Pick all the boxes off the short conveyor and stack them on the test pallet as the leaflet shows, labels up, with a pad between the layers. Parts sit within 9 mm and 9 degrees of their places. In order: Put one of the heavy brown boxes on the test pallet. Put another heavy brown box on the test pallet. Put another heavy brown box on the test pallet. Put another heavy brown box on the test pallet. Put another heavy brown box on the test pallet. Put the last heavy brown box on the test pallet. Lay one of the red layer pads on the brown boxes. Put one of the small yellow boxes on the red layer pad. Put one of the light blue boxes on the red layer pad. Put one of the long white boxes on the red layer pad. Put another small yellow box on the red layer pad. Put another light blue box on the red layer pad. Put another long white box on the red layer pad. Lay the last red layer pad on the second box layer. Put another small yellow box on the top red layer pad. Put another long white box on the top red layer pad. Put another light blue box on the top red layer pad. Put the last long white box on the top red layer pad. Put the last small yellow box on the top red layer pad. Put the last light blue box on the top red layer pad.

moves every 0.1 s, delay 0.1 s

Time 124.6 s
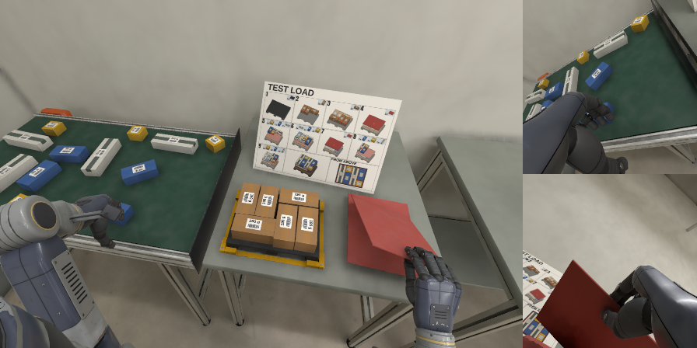C547 R579624306512524596503403524000t516543623i521555626m504554624r488551621l472552609e509618220 L414624322501600500518500402056t515489625i521418626m504417625r488417622l472415609e437632253

R501499499t499521489i496479490m500495497r501495498l501498499
hold
hold
R501497499
R501493498501499499500
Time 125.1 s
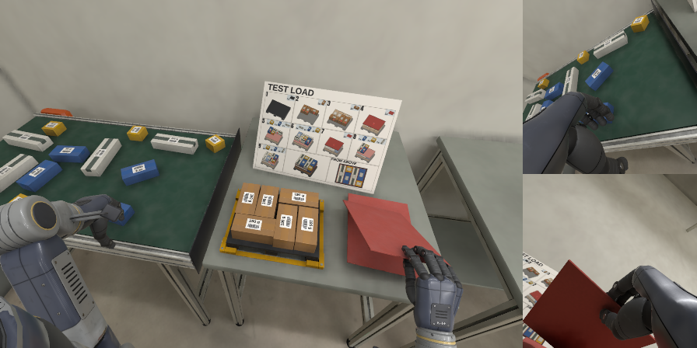C547 R579624306511524597503403523000t517542622i523554626m504553623r488550621l473551609e509618220 L414624322501600500518500402056t515489625i521418626m504417625r488417622l472415609e437632253

R501489498501497498500
R501485499502496497500t498521490m501496498l501500500
R500480499503495497500
R499476499503494496500
R497476501503491496500
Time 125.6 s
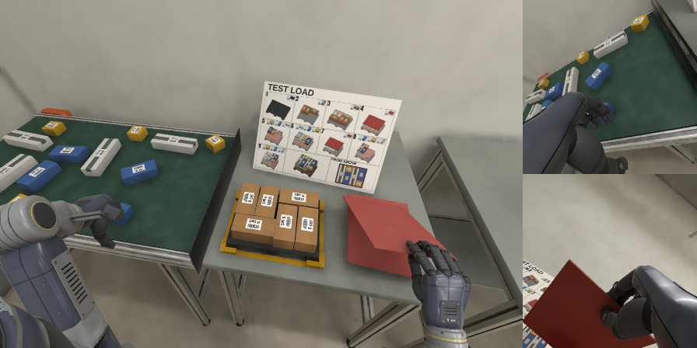C547 R579617306506521598498402521000t517542622i523554626m505553623r488550621l473551609e512620220 L414624322501600500518500402056t515489625i521418626m504417625r488417622l472415609e437632253

R495479504503489496500
R493486507502487498500t497521490m500497499
R491493510501487499500
R489498512501487500500
R488499512501486500500
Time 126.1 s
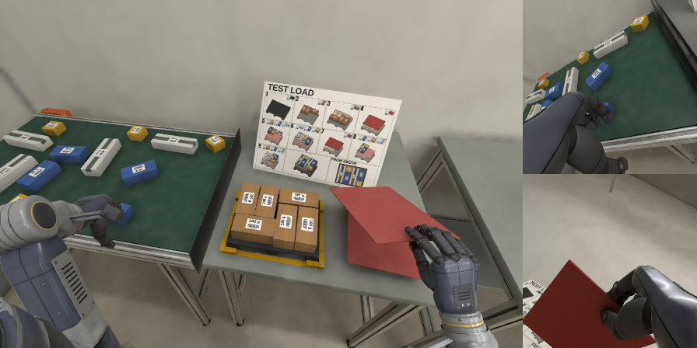C547 R574608310485517597488402515000t517542622i523554626m505553624r488550621l473551609e524626220 L414624322501600500518500402056t515489625i521418626m504417625r488417622l472415609e437632253

R488500512500486500500
R488500511500487500500
R488500511500487500500
R487501512500487500500
R487501512500487500500t496520490i497479489
